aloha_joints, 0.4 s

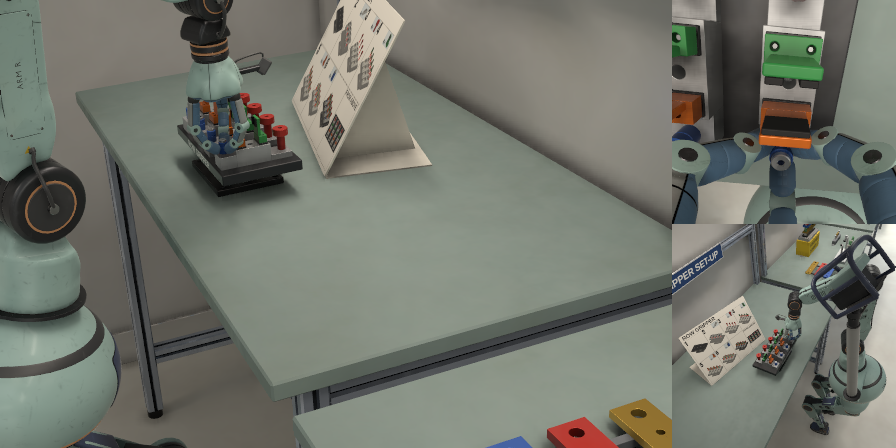R joints -18 -16 126 -3 57 134, 280 90 101, 3 3 -100, -42 -90 -4, 11, tips 0 -15 146, 11 6 145, -11 5 146. Torso joints 154. Base. Camera -150 -1494 724, 33 84 -43, 92 -39 -6
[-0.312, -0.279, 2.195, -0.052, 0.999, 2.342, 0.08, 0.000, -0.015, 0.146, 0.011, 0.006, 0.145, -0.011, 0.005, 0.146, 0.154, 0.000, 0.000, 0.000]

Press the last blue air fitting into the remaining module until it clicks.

[-0.312, -0.278, 2.195, -0.052, 0.999, 2.342, 0.21, 0.000, -0.024, 0.146, 0.020, 0.011, 0.145, -0.020, 0.011, 0.146, 0.154, 0.000, 0.000, 0.000]
